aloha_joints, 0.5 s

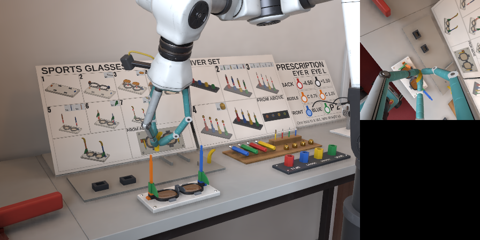R joints 79 -9 -92 98 -124 101 -11, 379 205 135, 41 -6 -91, 39 -89 23, 4, tips 0 -8 199, 8 5 199, -6 4 199. Torso joints 412. Camera -278 584 369, 81 -54 -24, -55 -83 0
[1.387, -0.158, -1.612, 1.709, -2.156, 1.764, -0.195, 0.02, 0.000, -0.008, 0.199, 0.008, 0.005, 0.199, -0.006, 0.004, 0.199, 0.412]

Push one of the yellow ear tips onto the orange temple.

[1.406, -0.221, -1.627, 1.657, -2.124, 1.747, -0.171, 0.00, 0.000, 0.001, 0.196, -0.004, -0.002, 0.193, 0.007, -0.005, 0.192, 0.413]
